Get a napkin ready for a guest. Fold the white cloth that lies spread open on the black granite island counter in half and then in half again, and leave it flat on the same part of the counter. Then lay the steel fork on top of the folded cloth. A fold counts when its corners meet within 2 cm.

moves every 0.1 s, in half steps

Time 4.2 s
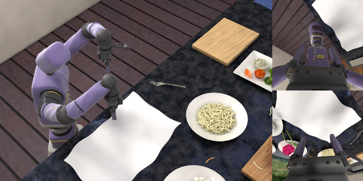C549 R457801482500600500498500600068e410780464 L448801550500600500502500400068e423780594

R497498503 L497500503
R497492503 L497494503
R494480502e504482505 L496478501e499484496
R494464502e501464504 L494462502e497464497
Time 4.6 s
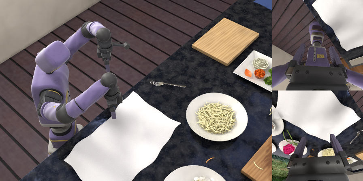C549 R457798482500600500498500600068e410778465 L448798550500600500502500400068e423778594

R494452502e505456509 L494452502e498456494
R495448504e506456513 L497450503e497458490
R498454504e506458513 L498456504e498460491
R500460503e506462508 L498462504e499464496
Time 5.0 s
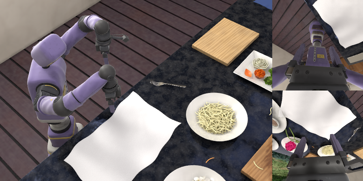C549 R457787482500600500498500600068e410768466 L447788551500600500502500400068e422768593

R498470501e504466502 L498470501e503466500
Re504480499 L498486501e503482500
R497498503
hold
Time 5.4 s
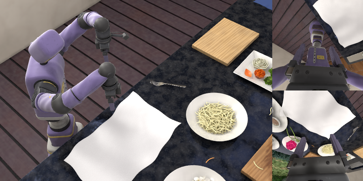C549 R457785482500600500498500600068e410764465 L448785550500600500502500400068e422764593

hold
hold
R503508500506518498500 L492508496500504500500e500500497
R512518498512538495500 L491520489500508500500e499498498
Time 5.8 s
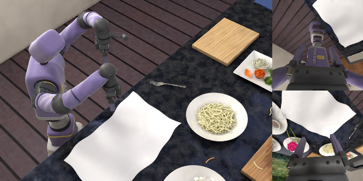C549 R459786481501600503508496600068e410764465 L447786550500600500500500400068e421763593

R515526496513550494500 L492526484499510498500e499498498
R517530496516556494500 L490528482499510498500e500498497
R520530496518558493500 L490530482500510500500e505504493
R520528496518558493500 L490530482498512501500
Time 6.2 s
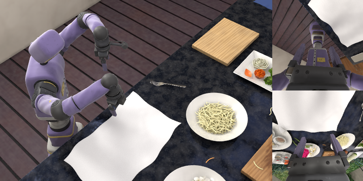C549 R463793480509599514548483586068e409768461 L446793545500600501492501400068e421763593

R521528493518558493500 L490530482498512501500
R521530493518558493500 L491530479500512500500
R521530493518560493500 L491532479500512500500
R519528492516560494500 L491530479499512498500
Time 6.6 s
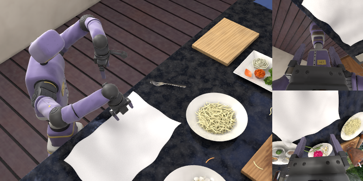C549 R469800478522596520580471553068e407772456 L444801540500600500483500401068e424766591

R519528492516558494500 L491530479499510498500
R519528492518558493500 L491530479500510500500
R520528489518558493500e491512489 L491530476498512501500
R521528488518558493500e494508492 L491530476498512501500
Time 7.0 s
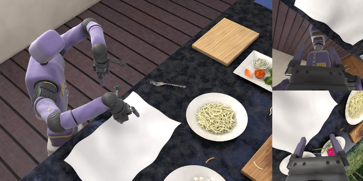C549 R474807475535592520593463508068e404776453 L443808534500600500474500403068e426769588

R520526489516558492500e498516491 L491530476500512500500
R520528489516560494500e501522492 L491528474499512498500
R520526486516560494500 L491528474499510498500
R520526486518558493500 L492528475500510500500
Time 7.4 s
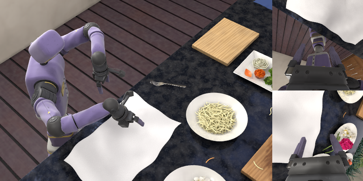C549 R480814472547588513584461462068e403780451 L442815528500600500466500406068e428771583

R518528488518558493500 L491530474500512500500
R517528486518558493500 L491530474497512500500
R517530483516560492500 L491532474497512500500
R516532484516560494500e517516504 L491532474500512500500
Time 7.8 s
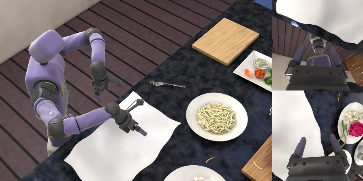C549 R484821468554584501555465424068e404782450 L441822521500600500457500410068e429775577

R514532486516558494500e521520506 L491534474500510500500
R516536484518560493500 L492538475499510498500
R514538486518560493500 L492540475499512498500
R513540487516558494500 L492540475500512500500
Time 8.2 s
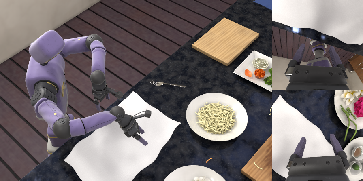C549 R489830464555582487514476404068e408785452 L439831515500600500450500414068e430780571

R514544486516558494500 L492544475500512500500
R513546484518558493500 L492548475497512500500
R510548487518558493500 L492550475497510500500
R508548488516558494500 L492548475500510500500
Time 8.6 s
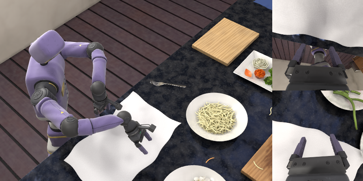C549 R492841460550583474469489405068e414788455 L438842508500600500442500418068e431787565

R508544488513554494500 L492544478500510500500
R505540491513546494500 L493540482499510498500
R502534493510536497500 L494534487499508498500
R502524496507528496500 L494526489
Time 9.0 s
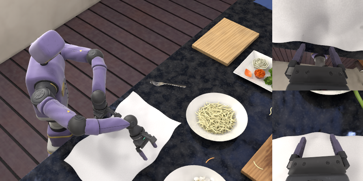C549 R494850457543584467440499420068e420793460 L438851504500600500437500422068e430793560

R499512498503516497500 L496512495500502500500
hold
L497498503
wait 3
R495496504 L495498504
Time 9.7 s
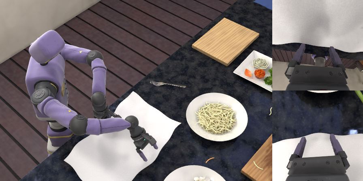C549 R494851457542584466437500423068e422794461 L438852503500600500437500423068e430794558

R491494505 L495498507
L495496507
hold
hold
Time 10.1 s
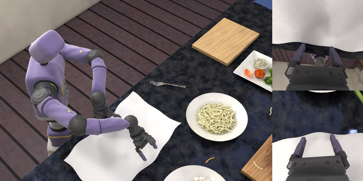C549 R494850457542584466437500423068e421793461 L437852504500600500437500423068e430794559

R497526505500498500500 L494526502
R495550507 L491552502499498498500e498526491
R497550505 L494552502
R495540504 L497540503
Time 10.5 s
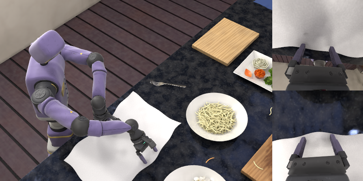C549 R494859458542584466437500422068e423797462 L437860504500600500437500422068e430798558

R494520502 L497520503
R494504502500500500487 L497504503500500500487
R492500499 L494502499
R489500496500500500490 L492500496500500500490
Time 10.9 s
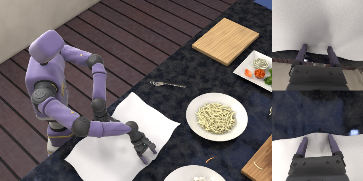C549 R494862458542584466437500422056e423799463 L436863503500600500437500422055e429800557

R489500493500500500490 L491500495500500500490
R489500493500500500490 L489502496500500500490
R489500493500500500490 L490500498500500500490
R488500495500500500490 L491500495500500500490
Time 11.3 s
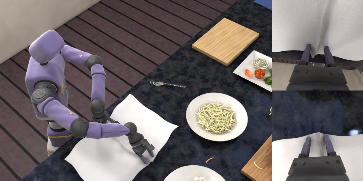C549 R492862456543584466437500422036e421799461 L435863502500600500437500422036e429800556

R489500496500500500490 L491502495500500500490
R489500496498500501490 L489500496500500500490
R489500493500500503490 L490500498500500500490
R489500493501500502490 L491500495498500501490
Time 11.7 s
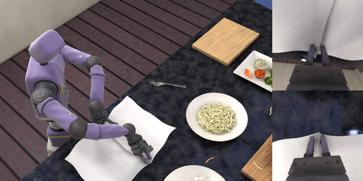C549 R491862455542584466438500422017e420798459 L433863501500600500437500422017e428800554

R489500493500500500492 L491500495500500500492
R488500495500500500492 L491500495499500498492e497516497
R489500496 L491500495e498528501
R489500496500500500495 L490502498500500500495e496528495
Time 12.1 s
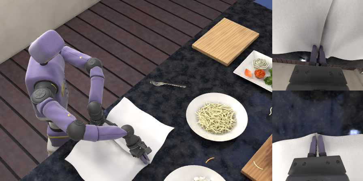C549 R489862453542584467438500422005e419798458 L432863499500600499437500422005e428803554

Le496518495
R494500499
L496500501
hold
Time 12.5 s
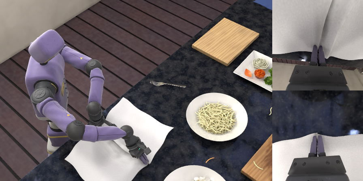C549 R489862453543584467438501422003e418798457 L431863498500600500437500422002e427805554

hold
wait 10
R496496501498500501515
R497494503498500501524
R499492506
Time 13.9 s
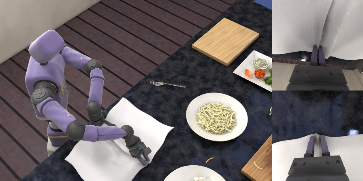C549 R489861453542584466438500422025e418798457 L431863498500600500437500422002e427805554

R502490509
R502492512
R502496512
hold
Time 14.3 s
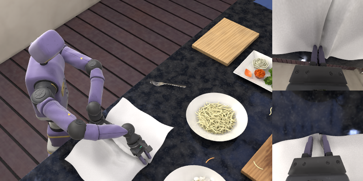C549 R490861454542584466438500422027e419797459 L431863498500600500437500422002e427805554

hold
hold
hold
R497498503
R497502503
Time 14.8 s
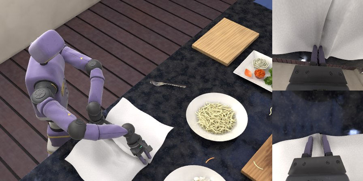C549 R490861454542584466438500422027e419797459 L431863498500600500437500422002e427805554

R498506504
R498504504
R495502504
hold
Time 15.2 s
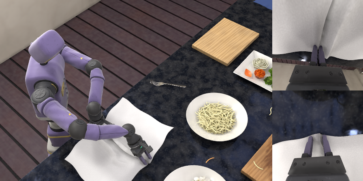C549 R490862454542584466438500422027e420798459 L431863498500600500437500422002e427805554

hold
R497502503500500500490
R497502503500500500490
R497502503500500500490
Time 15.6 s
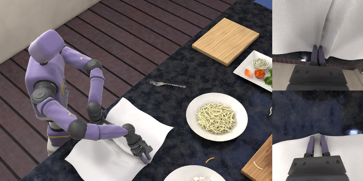C549 R490862455542584466438500422018e420798459 L431863498500600500437500422002e427805554

R496502501500500500493
hold
hold
R497502503500500500494
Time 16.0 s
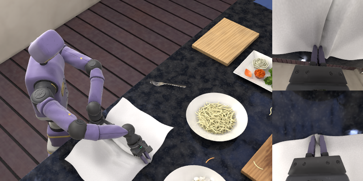C549 R490862454543584466438500422006e420798459 L431863498500600500437500422002e427805554

R497502503500500500494
hold
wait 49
R495484504498498501500 L498484504498496501500
R495462504497494503500 L498464504497494503500
